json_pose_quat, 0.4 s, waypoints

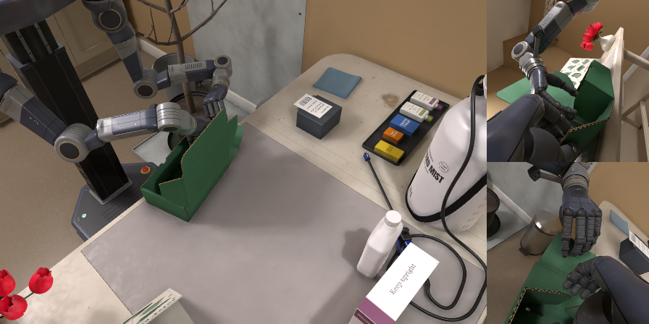R 459 201 818, 0 -2 -100, -11 99 -2, 47, tips 15 16 124, 21 78 125, 4 78 125, -13 78 121, -28 80 109. L 420 304 804, 60 -40 -69, -17 78 -60, 0, tips 17 -38 124, 23 -51 125, 3 -49 124, -13 -46 121, -28 -49 109. Base. Camera 1181 -283 1719, -47 44 -76, 73 68 -6
{"right": {"position": [0.459, 0.201, 0.818], "rotation": [0.002, 0.055, -0.998, 0.011], "gripper": 0.047, "thumb": [0.015, 0.016, 0.124], "index": [0.021, 0.078, 0.125], "middle": [0.004, 0.078, 0.125], "ring": [-0.013, 0.078, 0.121], "little": [-0.028, 0.080, 0.109]}, "left": {"position": [0.420, 0.304, 0.804], "rotation": [0.278, -0.182, 0.901, -0.278], "gripper": 0.000, "thumb": [0.017, -0.038, 0.124], "index": [0.023, -0.051, 0.125], "middle": [0.003, -0.049, 0.124], "ring": [-0.013, -0.046, 0.121], "little": [-0.028, -0.049, 0.109]}, "base": [0.000, 0.000, 0.000]}

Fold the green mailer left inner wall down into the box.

{"right": {"position": [0.466, 0.177, 0.777], "rotation": [0.000, 0.054, -0.999, 0.008], "gripper": 0.048, "middle": [0.003, 0.078, 0.126]}, "left": {"position": [0.421, 0.303, 0.803], "rotation": [0.277, -0.183, 0.902, -0.277], "thumb": [0.016, -0.071, 0.107], "index": [0.019, -0.035, 0.117], "middle": [0.005, -0.040, 0.119], "ring": [-0.012, -0.043, 0.119], "little": [-0.028, -0.050, 0.109]}}
